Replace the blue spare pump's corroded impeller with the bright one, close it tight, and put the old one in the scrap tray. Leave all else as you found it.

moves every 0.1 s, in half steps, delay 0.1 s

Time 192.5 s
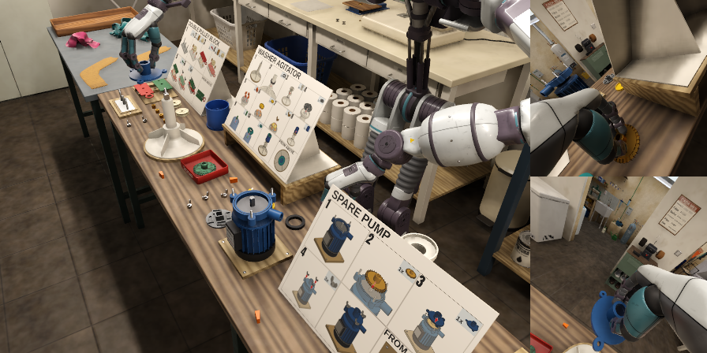C536 R404627577494600496420493441023t522536653i534580655m509580654e472567702 L547708499493600499600507507011t521462653i534432655m509430654e667600455

L501462501
L501472501
L501486501
hold
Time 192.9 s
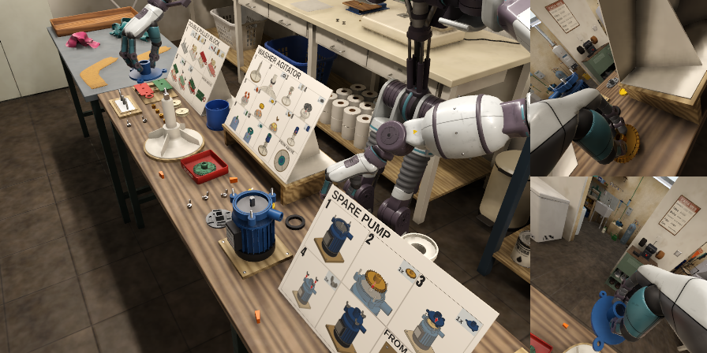C536 R404627577494600496420493441023t522536653i534580655m509580654e472566702 L547701499493600499599507507011t521462653i535432655m509430654e669596455

Rt502527491i497483495m499488495
hold
L503492500500502500500
L503464500500512500500
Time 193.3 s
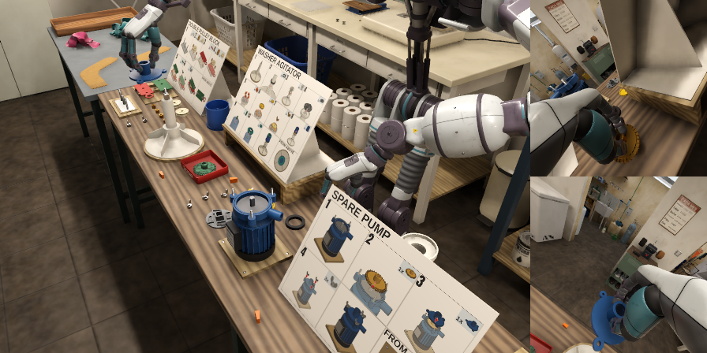C536 R404627577494600496420493441023t522537653i534580655m509580654e472566701 L547701499493600499599507507011t521462653i535432655m509430654e669596455

L500434500500524500500e508442494
L499418499500532500500e511432494
L500420500501538499500e513440498
L501428501501538499500
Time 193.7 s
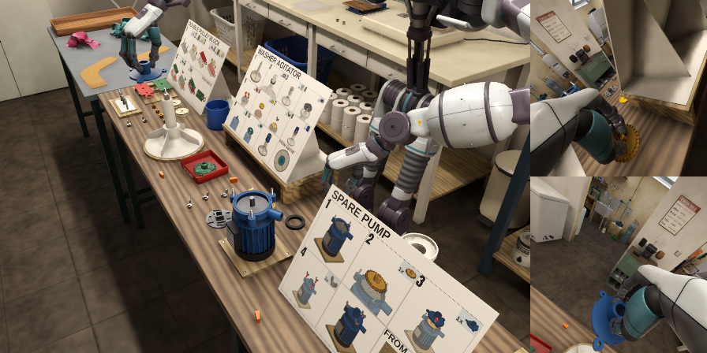C536 R404627577494600496420493441023t522537653i534580655m508580654e472566702 L547690499493600500599507493011t521462653i535432655m509430654e671587454

L497428500501538499500
L494434497501538499500
L488438492501538499500e491468497
R500496500 L478444488501538499500
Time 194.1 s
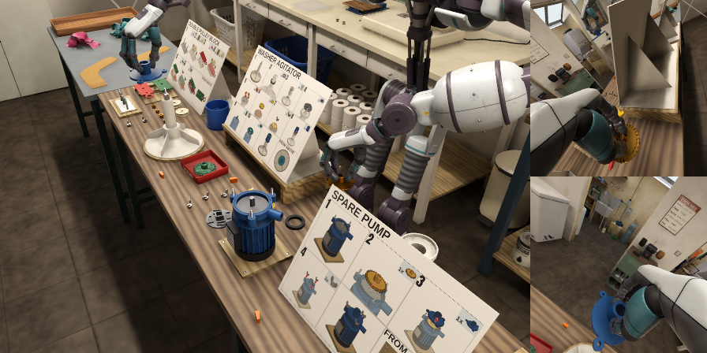C536 R404627577495600496420493441023t522537653i534580655m508580654e472566701 L547676499493600501594507466011t521462653i535432655m509430654e672576454

L474452487501540499500
L466456481501540499500
L461466477501538499500
L457476476501538499500
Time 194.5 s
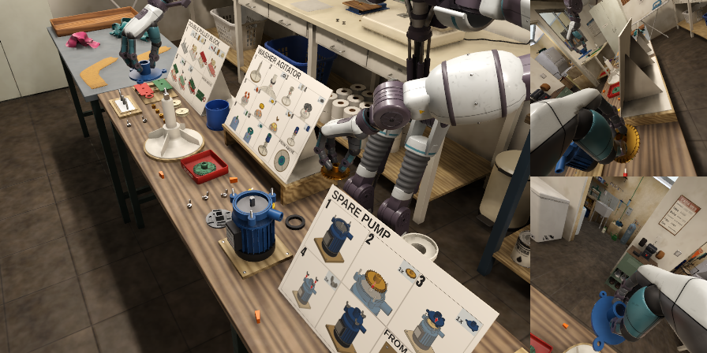C536 R404627577494600496420493441023t522537653i534580655m508580654e472566701 L542666495494600503581507442011t521462653i535432655m509430654e667573453

L453482474501538499500e429504491
L453486474500538500500e423504494
L453486474500538500500e422506495
L454488476500538500500e421508499
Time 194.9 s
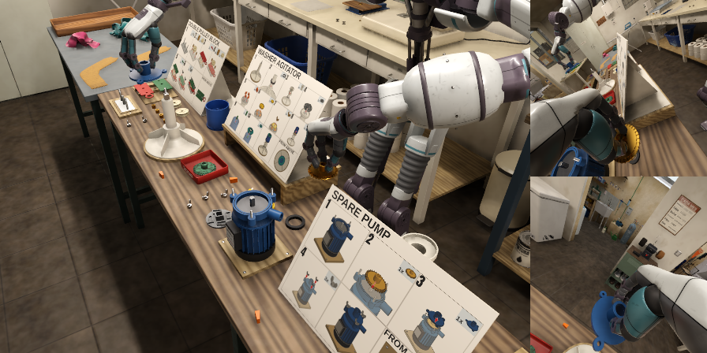C536 R404627577494600496420493441023t522537653i534580655m508580654e472567701 L532662490496600505562507422011t521462653i535432655m509430654e653575451

L454490476500538500500e417508501
L451486473500538500500e417506504
L454490473499538499500e414506507
L454490473499536499500e411506509
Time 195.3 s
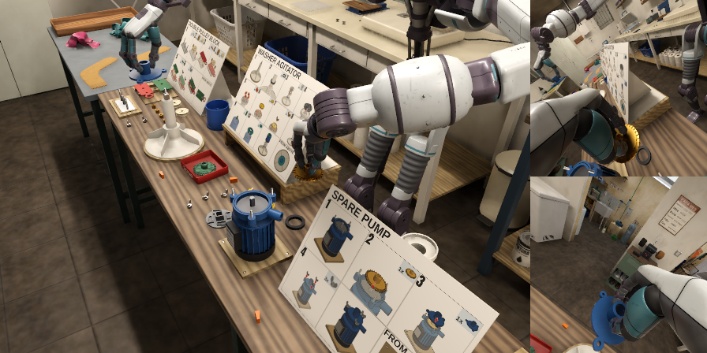C536 R404627577494600496420493441023t522537653i534580655m508580654e472566701 L522659485497600507537508408011t521462653i535432655m509430654e637577451

Rt501527491 L451486473499536499500e408502515
L451488473499538499500e404502520
L450488472497538500500e403502524
L450490472497538500500e402502528
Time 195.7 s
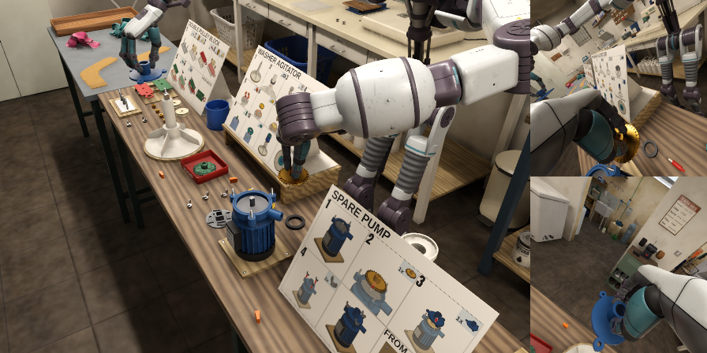C536 R404627577494600496420493441023t521537653i534580655m508580654e472566701 L511657478499600508507508401011t521462653i535432655m509430654e613578456

L447488472499538499500e399502534
L444486469497538497500e391502543
L440490468496536499500t500482495e387504553
L435492464496536499500e380506566
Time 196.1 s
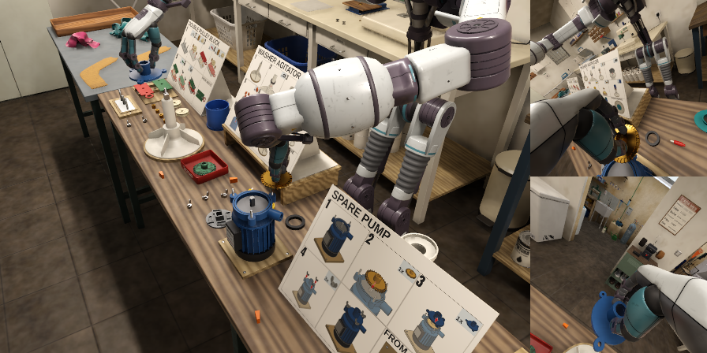C536 R404627577494600496420493441023t521537653i534580655m508580654e472567701 L501656473501600509483509402011t521462653i535432655m509430654e597580461

L437502465496536499500e372508577
L451524473496530499500e390518575
L467534483494522500500e420522559
L486532489494512500500e456520538
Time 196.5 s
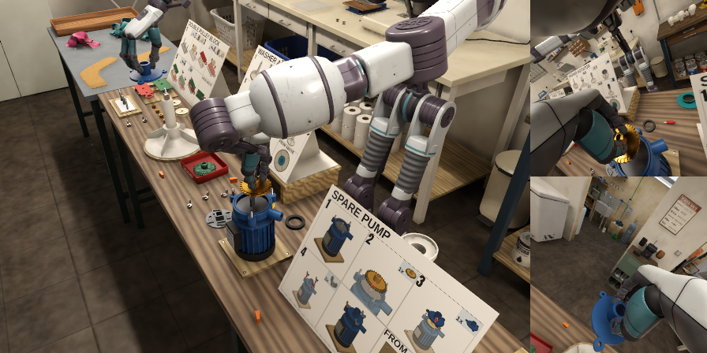C536 R404628577495600496420493441023t521537653i534580655m508580654e472567701 L489657466503600509460509409011t521462653i535432655m509430654e573583476

L498526496e481514518
L504512496e497504503
Le501500499
hold
